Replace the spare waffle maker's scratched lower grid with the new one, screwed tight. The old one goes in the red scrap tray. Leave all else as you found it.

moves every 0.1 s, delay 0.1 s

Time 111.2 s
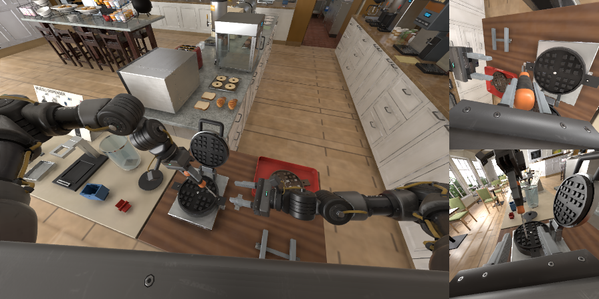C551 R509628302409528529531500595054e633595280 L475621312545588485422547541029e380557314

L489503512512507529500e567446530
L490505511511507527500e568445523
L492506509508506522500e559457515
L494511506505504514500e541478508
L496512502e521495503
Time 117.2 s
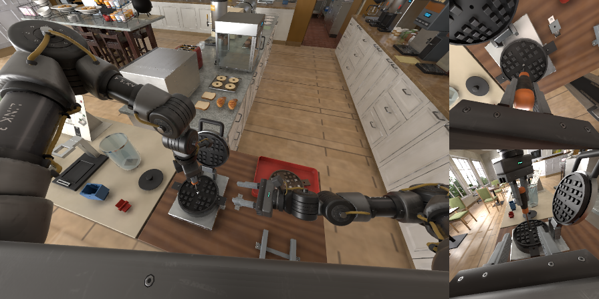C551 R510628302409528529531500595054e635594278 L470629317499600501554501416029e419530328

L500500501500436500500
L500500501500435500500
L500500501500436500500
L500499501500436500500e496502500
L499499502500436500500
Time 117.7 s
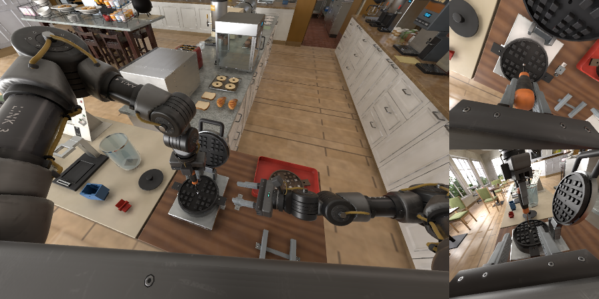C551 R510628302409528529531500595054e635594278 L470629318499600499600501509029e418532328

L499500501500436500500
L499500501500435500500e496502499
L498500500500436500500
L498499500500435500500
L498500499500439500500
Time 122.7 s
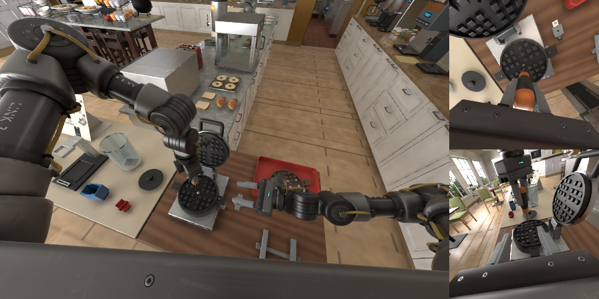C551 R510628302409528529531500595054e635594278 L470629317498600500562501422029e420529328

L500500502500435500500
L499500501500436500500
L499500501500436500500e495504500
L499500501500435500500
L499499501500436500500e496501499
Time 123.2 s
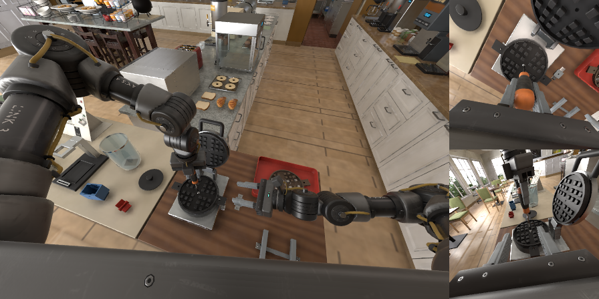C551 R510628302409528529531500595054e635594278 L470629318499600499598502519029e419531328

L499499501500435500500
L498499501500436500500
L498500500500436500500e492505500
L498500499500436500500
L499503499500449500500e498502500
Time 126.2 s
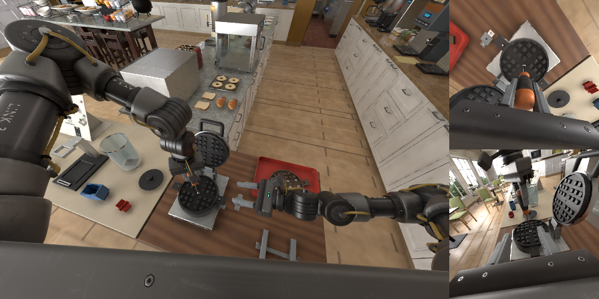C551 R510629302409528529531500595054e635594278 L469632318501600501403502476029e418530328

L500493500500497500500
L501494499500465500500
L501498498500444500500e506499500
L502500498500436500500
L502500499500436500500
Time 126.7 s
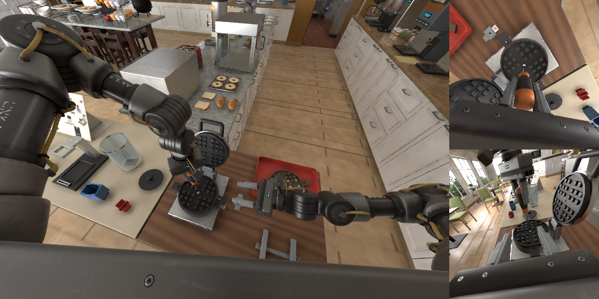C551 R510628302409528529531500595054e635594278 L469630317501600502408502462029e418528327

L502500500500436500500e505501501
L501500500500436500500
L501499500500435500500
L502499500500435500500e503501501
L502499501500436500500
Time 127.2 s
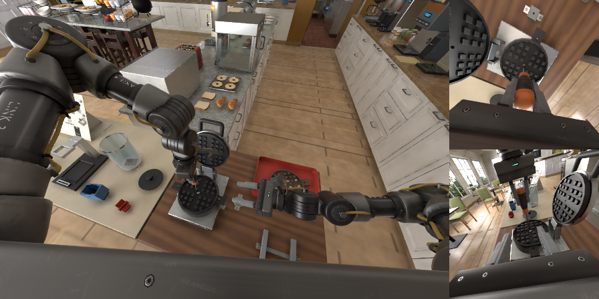C551 R510628302409528529531500595054e635594278 L470629317499600501502501400029e420528328

L501500501501436500500
L500500501501436500500e501501500
L500500502500435500500
L500500502500435500500
L500500502500435500500e498502500
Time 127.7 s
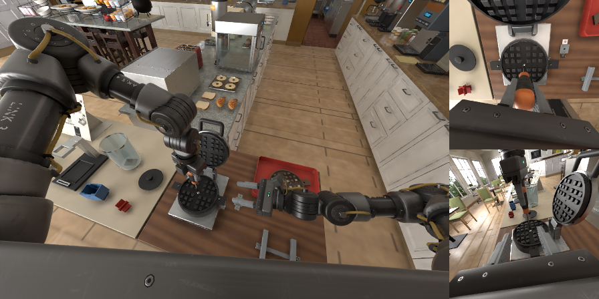C551 R510628302409528529531500595054e635594278 L470629318498600500584502446029e420529328

L499500501500436500500
L499499501500435500500
L499500501500436500500
L498500501500436500500e493504500
L498500501500436500500
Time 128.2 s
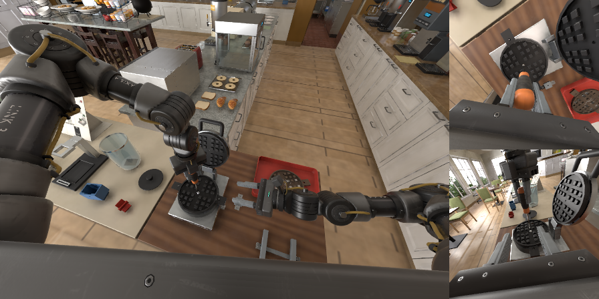C551 R510628302409528529531500595054e635594278 L470629319499600498580502559029e418531328

L498499500500436500500
L498500499500436500500e495503499
L499500499500449500500
L499500499500471500500
hold
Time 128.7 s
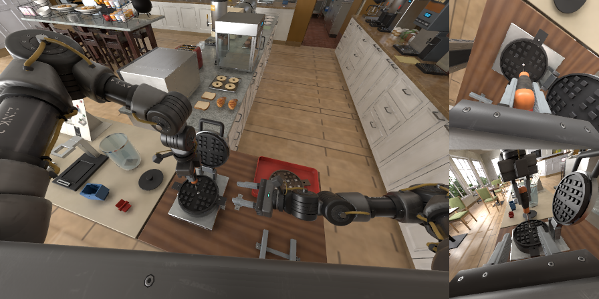C551 R510628302409528529531500595054e635594278 L469630319501600499501501600029e415533328

hold
L500499500
L500500500
L500504500
L500508500500504500500
L501507500500524500500
L502503501500547500500e506498501
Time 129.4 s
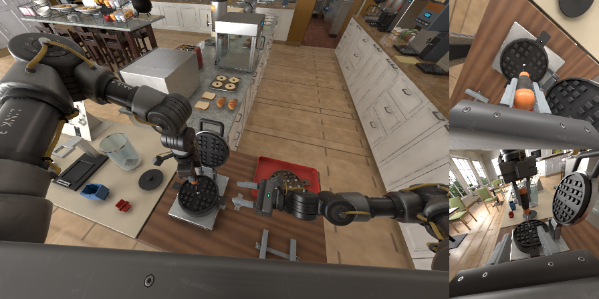C551 R510628302409528529531500595054e635594278 L469631319501600498494502600029e415534328

L502502500500561500500
L502502500500564500500
L502502500500564500500
L501502499500565499500e506496500
L501502499500565499500
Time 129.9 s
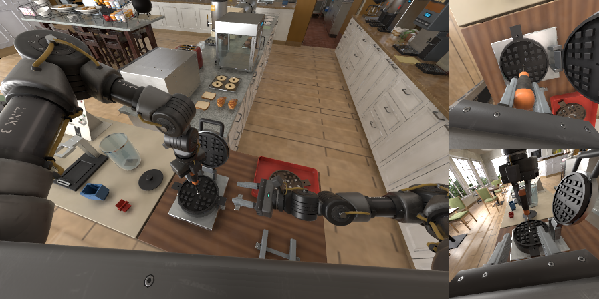C551 R510628302409528529531500595054e635594278 L470631319499600498569502572029e418533329

L501502498500565499500
L501502498500565500500
L500502498500565499500e505497499
L500502499500565499500
L500502499499564499500
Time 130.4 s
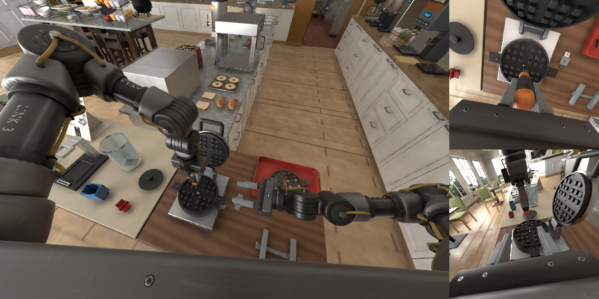C551 R510628302409528529531500595054e635594278 L470631318498600500596502472029e421531329

L499502499500564500500
L499502499500565500500e499499500
L499502499500566500500
L499502499500565500500e497498500
L498502500500565500500
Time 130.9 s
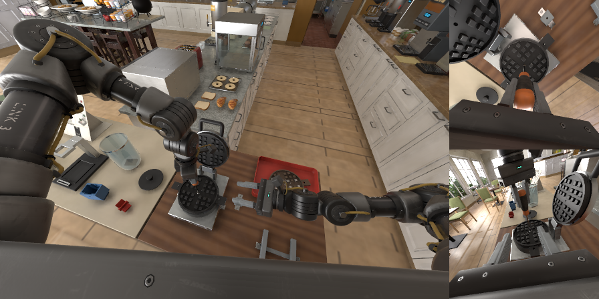C551 R510628302409528529531500595054e635594278 L470631317498600502509502400029e421529329

L498502500499565500500
L498502501499565500500e495500499
L498502501499565500500
L498502501500565500500
L498501501500561500500e497499499
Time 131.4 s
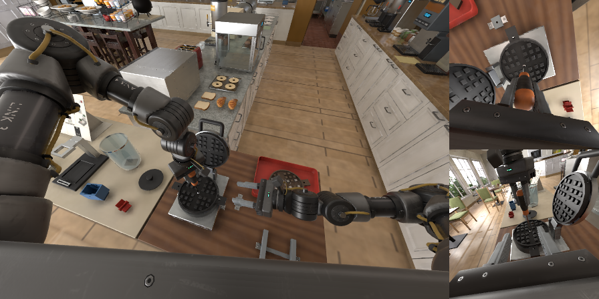C551 R510628302409528529531500595054e635594278 L469632317501600502416501446029e419529328

L499498501500540500500
L499494500500514500500
L500493499500479500500
L501496499500454500500
L502499499500439500500e504500501
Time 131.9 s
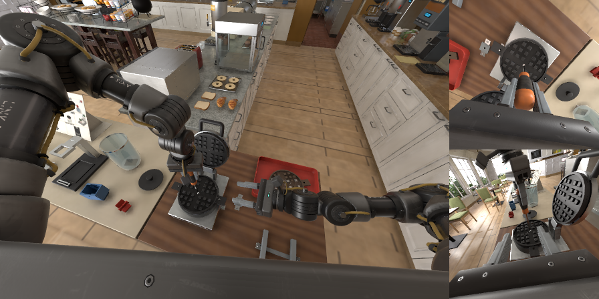C551 R510628302409528529531500595054e635594278 L469630317501600501401502490029e418527327

L502500499500437500500
L502499499500435500500e505499501
L502500499500435500500
L501500500500435500500e506499500
L501500500500436500500
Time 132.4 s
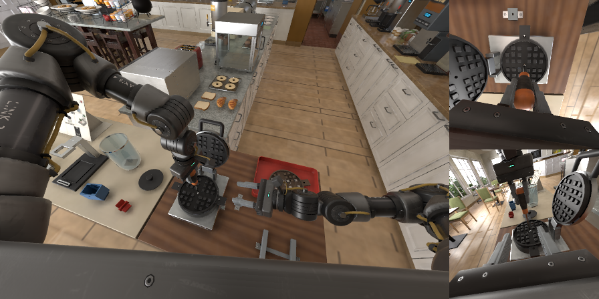C551 R510629302409528529531500595054e635594278 L470630317500600502450501413029e420528328

L502499501501436500500
L502499501501436500500
L501500501500436500500e500502501
L500500502500436500500
L500500502500436500500
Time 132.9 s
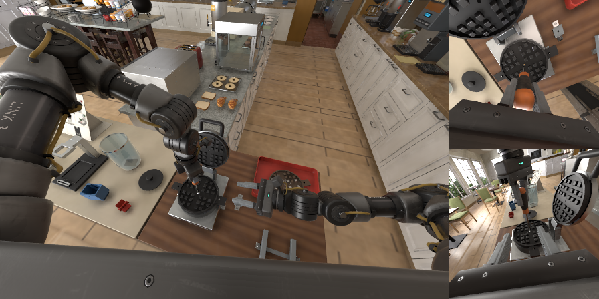C551 R510628302409528529531500595054e635594278 L470630317498600501563502422029e421528328

L500500502500436500500e497502500
L499499501500436500500
L499499501500436500500
L499500501500436500500
L499500501500435500500e496503499
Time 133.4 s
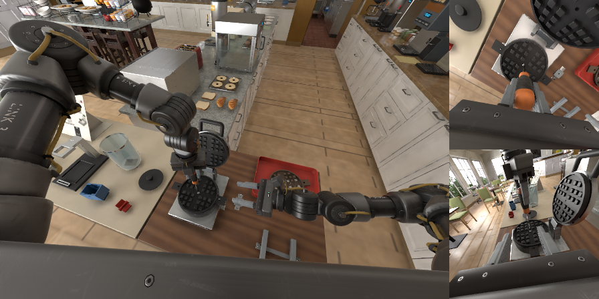C551 R510629302409528529531500595054e635594278 L470630318499600499598502519029e419530328

L498500501500435500500
L498499500500435500500
L498500499500436500500e493504500
L498500499500440500500
L499504500500460500500
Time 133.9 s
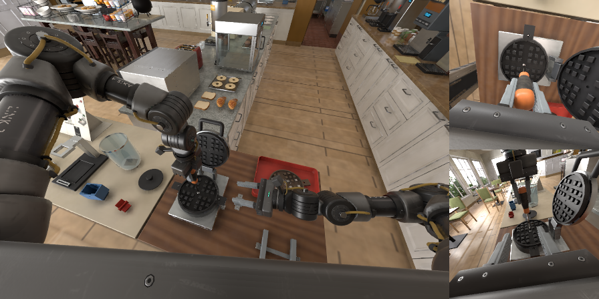C551 R510628302409528529531500595054e635594278 L469629319500600498538501592029e416532328

L500508500500486500500
L501507500500521500500
L502503501500547500500e506498501
L502502500500561500500
L502502500500564500500
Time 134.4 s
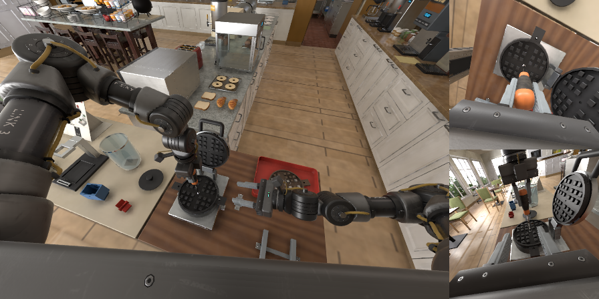C551 R510629302409528529531500595054e635594278 L469632319500600498523502597029e416534328

L501502499500566499500e506497500
L501502499500565499500
L501502499500565499500
L501502499500565500500e508496500
L501502499500566500500
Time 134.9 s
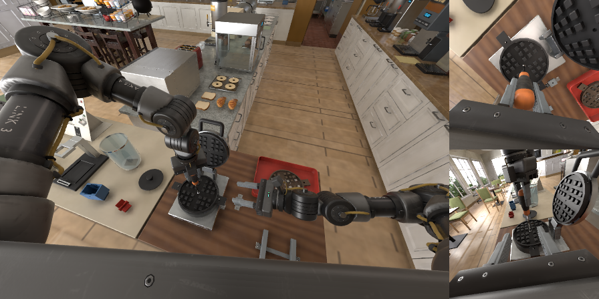C551 R510628302409528529531500595054e635594278 L470632318498600499596502526029e420532329

L501502498500566500500
L500502498500566499500
L499502498500565499500e499499500
L499502499499564499500
L499502499500565500500e500497500
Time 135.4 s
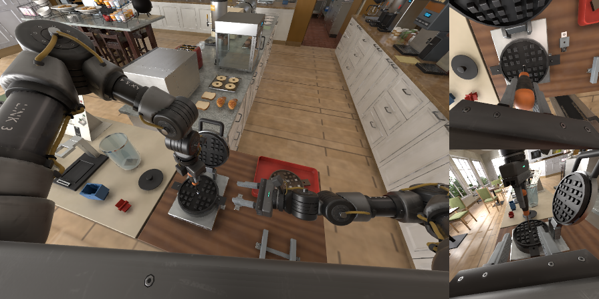C551 R510628302409528529531500595054e635594278 L470631318498600501568502426029e421530329

L499502499500565500500
L498502499500566500500
L498502500499565500500e496499499
L498502500499565500500
L498502500499566500500
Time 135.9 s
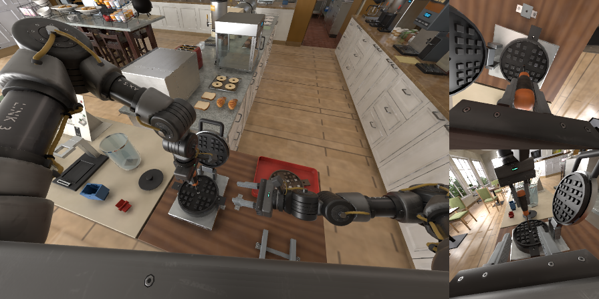C551 R510628302409528529531500595054e635594278 L469632317499600502466502406029e421529328

L498502500500566500500e494500500
L498502501500565500500
L498502501500562500500e497498499
L499502501499541500500
L499502501500518500500
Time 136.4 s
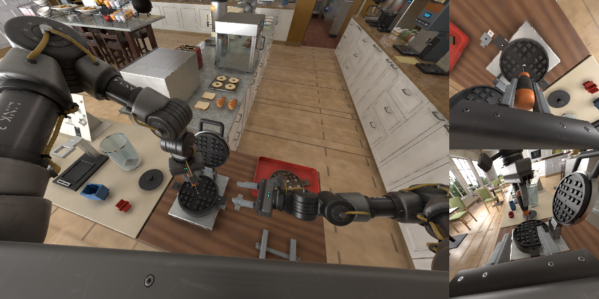C551 R510629302409528529531500595054e635594278 L469632317501600502401501486029e419528328

L500502500
hold
L500502500500500500500
L500500500
L499495500
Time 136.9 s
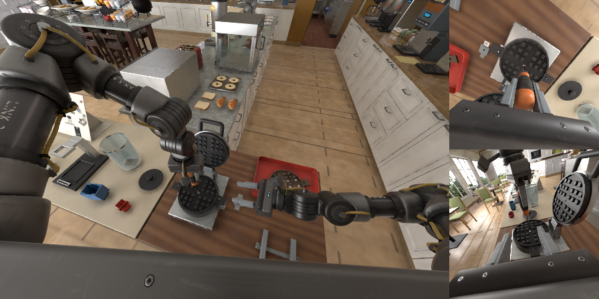C551 R510628302409528529531500595054e635594278 L469632318501600501400501501029e419528328

L500493500500487500500
L501494499500464500500
L502498498500445500500e503499501
L501500498500437500500
L501500499500436500500e506499500
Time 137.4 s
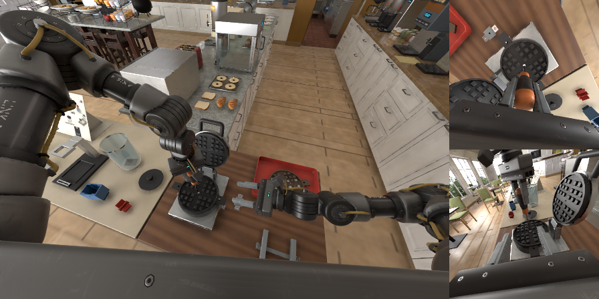C551 R510628302409528529531500595054e635594278 L469630317501600501412501452029e419527327

L502500500500435500500
L502499500500435500500
L502499500500435500500
L502500500501435500500e505500501
L501500501501436500500
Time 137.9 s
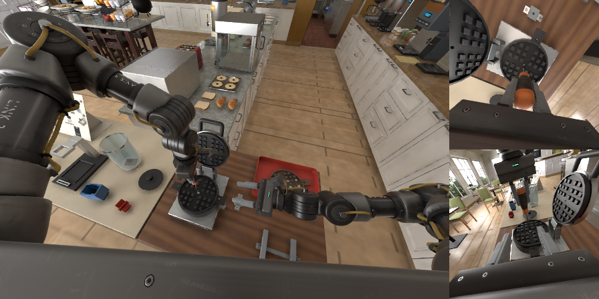C551 R510628302409528529531500595054e635594278 L470630317499600501491501400029e421527328

L501500501500436500500
L501500501500436500500
L500500502500436500500e501502500
L500500502500436500500
L500499502500436500500
